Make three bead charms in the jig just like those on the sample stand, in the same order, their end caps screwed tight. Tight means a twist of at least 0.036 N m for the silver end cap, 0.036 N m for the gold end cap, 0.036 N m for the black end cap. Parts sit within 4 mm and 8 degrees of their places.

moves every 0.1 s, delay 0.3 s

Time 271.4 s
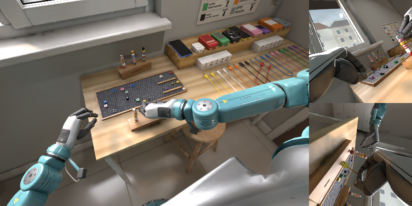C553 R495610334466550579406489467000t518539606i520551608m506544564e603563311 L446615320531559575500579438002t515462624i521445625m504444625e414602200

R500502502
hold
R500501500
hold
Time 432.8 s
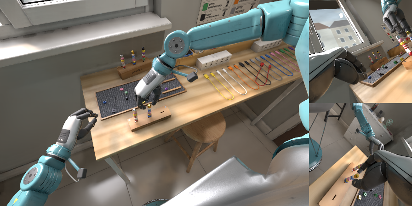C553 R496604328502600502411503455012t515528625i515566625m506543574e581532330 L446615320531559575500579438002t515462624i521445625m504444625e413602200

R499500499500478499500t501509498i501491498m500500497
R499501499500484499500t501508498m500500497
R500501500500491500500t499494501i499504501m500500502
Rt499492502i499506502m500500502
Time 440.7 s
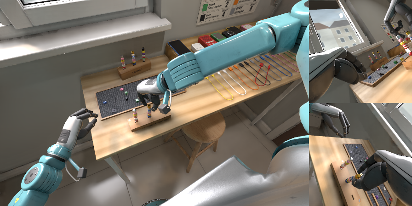C553 R493607328502600499417502555012t516528624i515566626m506545572e582537331 L442618320530559575501579438002t515462624i521445625m504444625e413603200

R499499501500467501500
R499499501500468501500m500500501e494500502
R500500501500467500500
R501501500499465500500
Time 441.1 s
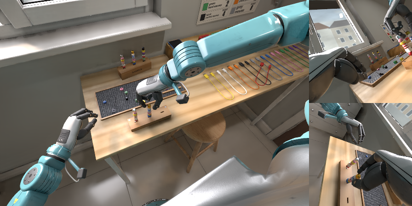C553 R497604327502600498401502516012t516528624i515566626m506544573e587530327 L445615320531559575500578438002t515462624i521445625m504444625e413602200

R500501499499464501500
R499499499499464502500
R500499499500464501500
R500500499500465501500t500502500i500497500
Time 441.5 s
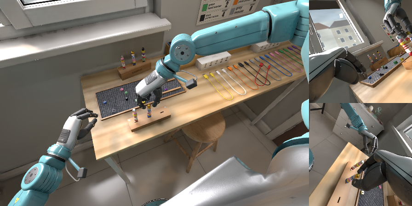C553 R493607329502600498405501468012t516528624i515566626m506544574e581534331 L442618321530559575501579438002t515462624i521445625m504444625e413604200

R500501500500465500500t500506499i501493499m500500499e471505508
R500500500500466500500t500501500i500499500m499500500
R500500500500468500500m500500501
R500500500500473500500m500500501
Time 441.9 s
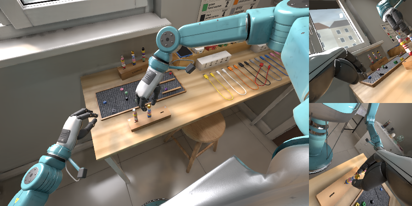C553 R493606328501600498433499426011t516528624i515565626m506544574e573539334 L442618320530559575501579438002t515462624i521445625m504444625e413603200

R500501500500480500500e481499503
R500501500500488500500
R499500500500494500500
R500500500
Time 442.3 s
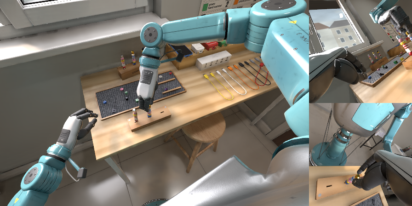C553 R496605327501600498471499404009t515530624i515563626m506544575e565539334 L445616321531559575500579438002t515462624i521445625m504444625e414602201

hold
hold
hold
R499500500t500503500i500496500
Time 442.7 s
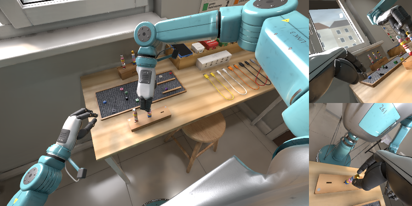C553 R496604327501600498482498402009t515529624i515564626m506544575e561538335 L446615320531559575500579438002t515462624i521445625m504444625e414602200

Rt500505500i501494500
Rt500505500i501494500
Rt499505500i500496500
Rt500500499i500498499
Rt500504499i500494498m500500498
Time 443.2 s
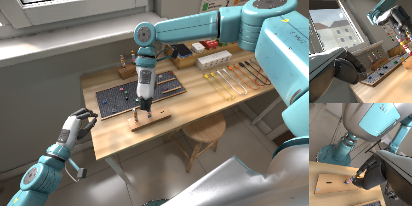C553 R496604327501600498482499402004t516533624i516559626m506544575e561538335 L446615320531559575500579438002t515462624i521445625m504444625e414602200

Rt501508497i502491496m500500497
Rt501510497i502490497m500500497
R500499500500501500500t501510497m500500497
R500499500500503500500m500500497
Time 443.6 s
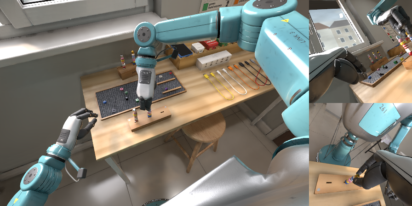C553 R496604327501600498482499402002t515534624i516557625m506544574e561538335 L446615320532559575500579438002t515462624i521445625m504444625e414602200

R501499501500506500500m500500497
R501500501500511500500m500500497
R501500500500515500500
R500500500500516500500t502510497m500500497
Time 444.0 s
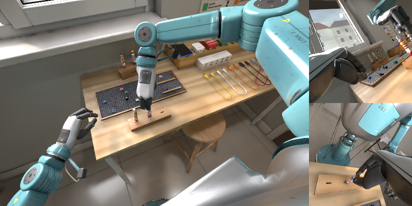C553 R496604327501600498480499402000t515535624i517556625m506544570e562538334 L446615320532559575500579438002t515462624i521445625m504444625e414602200

R500500500500517500500
R500500500500517500500m500500497e515496497
R501500500500516501500
R501500501500516501500m500501497
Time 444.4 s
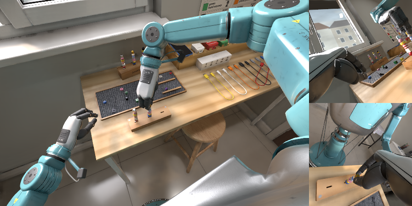C553 R496604327501600498462499407000t515535624i517556625m506544567e567538334 L446615320532559575500579438002t515462624i521445625m504444625e414602200

R500500501500517500500
R500500500500517500500
R500500499500516500500
R500500500500516500500
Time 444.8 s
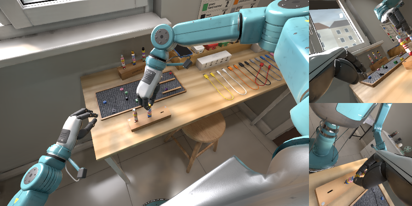C553 R497605328500600498439498421000t515535624i517556625m506545563e573537333 L445616321532559575500579438002t515462624i521445625m504444625e414602201

R499500500500517500500e511494497
R499500500500517500500
R500500500500516500500
R500499500500513500500t504510497
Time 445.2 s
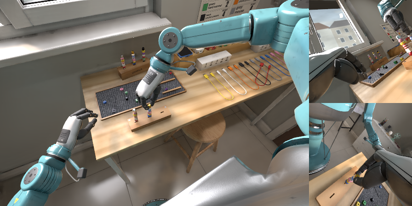C553 R496605328500600498422499438001t515535624i517556625m506545563e579537331 L445616321532559575500579438002t515462624i521445625m504444625e414602201

R500499500500510501500
hold
R500500500500502500500
hold
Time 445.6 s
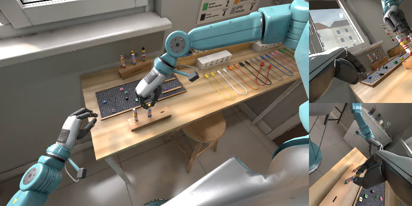C553 R496604327500600498411499455001t516535624i517556625m506545563e583534330 L446615320532559575500579438002t515462624i521445625m504444625e413601200

hold
R500500500500503500500
R501500500500506500500
R501500500500511500500
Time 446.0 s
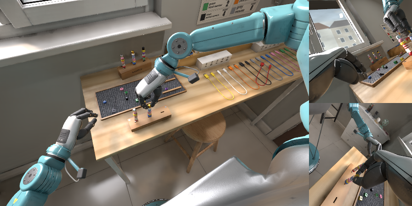C553 R496604327499600498409498458001t516535624i517556625m506545563e584534329 L446615320531559575500579438002t515462624i521445625m504444625e413601200

R501500501500514500500
R500501500500516500500t501509497e504490497
R501501500500516500500
R501500500501516500500
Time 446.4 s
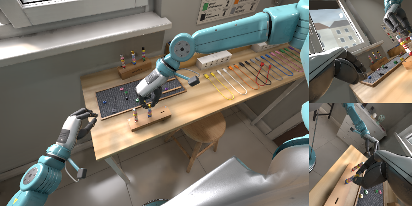C553 R496604327499600498405498469001t517535624i517556625m506545563e585533328 L446615320532559575500579438002t515462624i521445625m504444625e413601200

R500501500500516500500
R499500500500516500500
R500501499500516500500
R501501499500517500500t500508498i501492497
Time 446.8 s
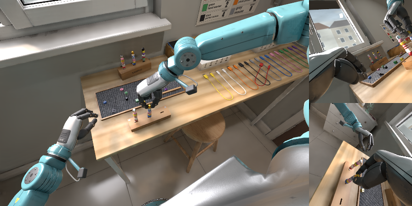C553 R493607329499600499401499490001t516535624i517556625m506545563e584532330 L442618321530559575501579438002t515462624i521445625m504444625e413604200

R500501500500517500500
R500500501500516500500t499503500i500497499
R500500501500516500500t500503499i500498499
R500500501500516500500t499500500i499501500m500500501
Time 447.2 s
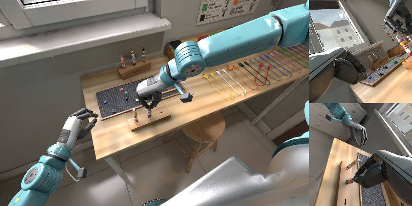C553 R493607328498600499401499513000t517541622i518550623m506545563e585533329 L442618320530559575501579438002t515462624i521445625m504444625e413603200

R500500501500516500500t500501500i500499500e497504502
R500501500500516500500t499500500i500499500
R500501500500516500500t500499501i500501501m500499502
R501500499500514500500
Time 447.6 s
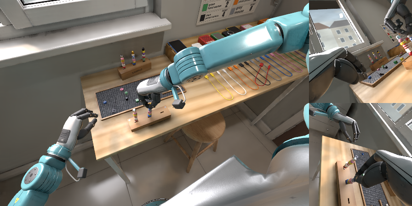C553 R493607328498600499407499536000t516541622i517550623m506545563e586536329 L442618320530559575501579438002t515462624i521445625m504444625e413603200

R501500499500510500500m500499502
R500501500500505500500i500501500m500500502
Ri500499500m500500502
hold
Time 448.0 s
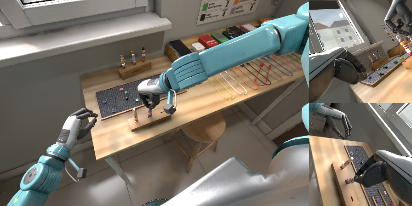C553 R497605327498600500416499554000t516540623i517551624m506544565e587536328 L445615320531559575500579438002t515462624i521445625m504444625e414602201

Rm500500501
Rt499499500i499501500m500500502
Rt499498500i499502500
Rt499494501i499507501m500500503
Rt500491501i499512501m500500505
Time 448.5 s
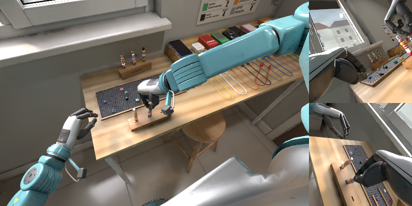C553 R496605327498600500418498558000t516540624i517551625m506544568e587537328 L445616320532559575500579438002t515462624i521445625m504444625e414602201

Rt500491501i499512501m500500502
Ri499509500m500500502
Ri499504500m500500502
hold
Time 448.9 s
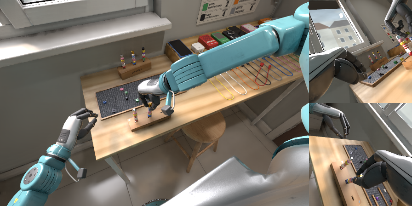C553 R497605327498600500418499558004t515533625i516560625m506544572e587537328 L446616320532559575500579438002t515462624i521445625m504444625e414602200

hold
hold
hold
hold
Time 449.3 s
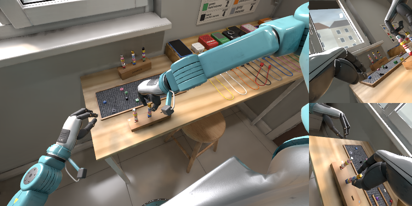C553 R497605327498600500418499558011t515529625i515566626m507544574e587537328 L446616320532559575500579438002t515462624i521445625m504444625e414602200

hold
hold
hold
hold
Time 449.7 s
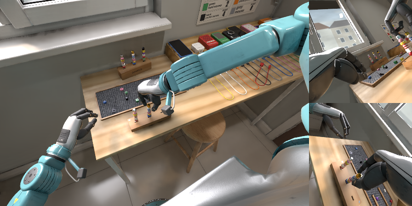C553 R497605327498600500418499558012t515528625i515566626m507544574e587537328 L446616320531559575500579438002t515462624i521445625m504444625e414602200

R500499502500496500500
R499498503500490500500
R500499503501483500500
R500499501501476500500
R500500501500471500500e502485498
R500499501500469500500
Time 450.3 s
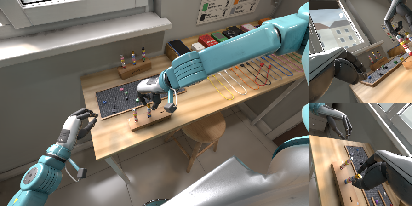C553 R496604328498600500413499550012t515528625i515566626m507544574e588536328 L446616320531559575500579438002t515462624i521445625m504444625e414602200

R500499501501469500500
R500500501501469500500
R499500500501469500500e493507504
R499500499500468500500
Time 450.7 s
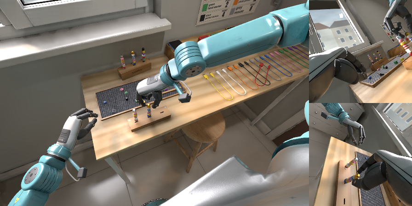C553 R493607329499600500401499515012t515528625i515566626m507544574e585533329 L442618321530559575501579438002t515462624i521445625m504444625e413604200

R500500498500466500500
R500499499500466500500t500501500i500498500
R500500498500466500500
R500500499500467500500
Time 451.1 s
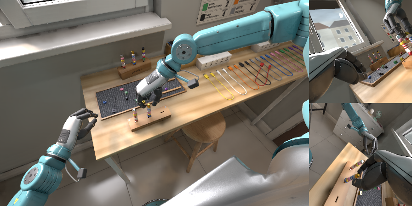C553 R496604329499600500406499467012t515528625i515566626m507544574e586532328 L445616320531559575500578438002t515462624i521445625m504444625e414602200

R500500500501469500500e476504508
R500500501501472500500
R499500501501478500500
R500500500500484500500
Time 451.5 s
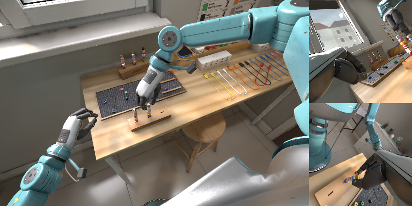C553 R496604328498600500428499431010t515529625i515564626m507544574e578536331 L445616320531559575500579438002t515462624i521445625m504444625e414602200

R500500500500491500500
hold
hold
hold
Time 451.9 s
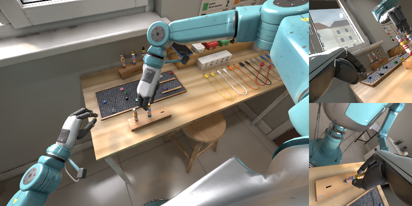C553 R496604328498600500456499410010t515529625i515564626m507544574e571537333 L446615320531559575500579438002t515462624i521445625m504444625e413601200

hold
R501501501t500504500i501497500
Rt500506500i501494500
Rt500506500
Ri500496500
Rt500505498i500496498m500500499
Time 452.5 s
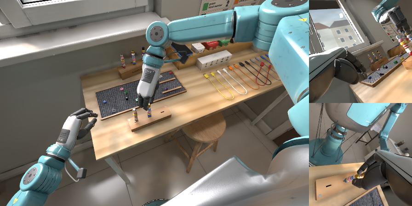C553 R496604328498600500457499410009t515530625i515563626m507544574e570537333 L446615320532559575500579438002t515462624i521445625m504444625e413601200

Rt500509497i501491497m500500497
Rt501513495i502487495
Rm500500497
R500499500500501500500m500500497
R500500499500508500500m500500497
R500500499500515500500m500500497e512495497
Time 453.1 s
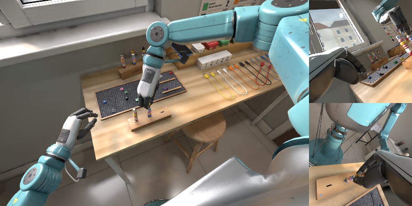C553 R496604328498600500457499410000t516537624i516558625m507544572e570537333 L446615320532559575500579438002t515462624i521445625m504444625e413601200

R500500499500519500500
R500499500500519500500m500500497
R500500500500519500500
R500499500500520500500m500500497
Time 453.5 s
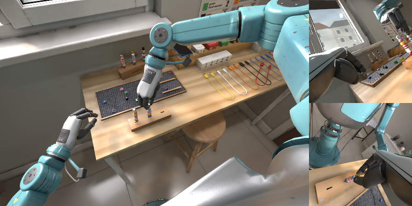C553 R496604328498600500444499417000t515537624i516558625m507544568e572537333 L446615320532559575500579438002t515462624i521445625m504444625e413601200

R500499499500520500500
R500499499500520500500m500500497
R500499500500519501500e512492495
R500499500500519501500
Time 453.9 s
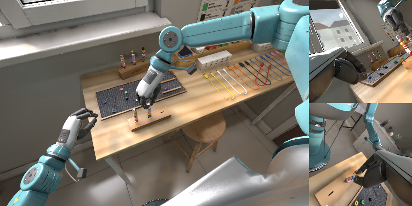C553 R496604328499600501425499433000t515537624i516558625m507544565e579536331 L446616320532559575500579438002t515462624i521445625m504444625e414602200

R500499500501519500500
R500500500500520500500
R500500499500520500500
R501500499500520500500
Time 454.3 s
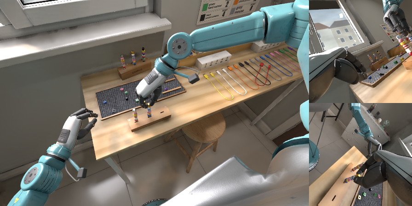C553 R496604328498600501408499460000t514537624i516558625m507544563e584533329 L445616321532559575500579438002t515462624i521445625m504444625e414602201

R501500499500520500500
R500501499500518500500
R500501499500512500500e501497499
Le497500501
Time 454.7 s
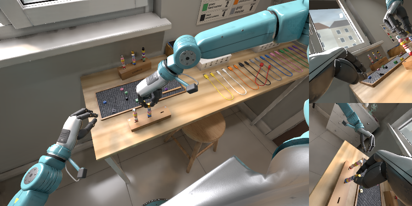C553 R496604328499600502401500484000t514537624i516558625m507544563e587530328 L445616321532559575500579438002t515462624i521445625m504444625e414602201

Rt504511497m500501500
hold
hold
hold
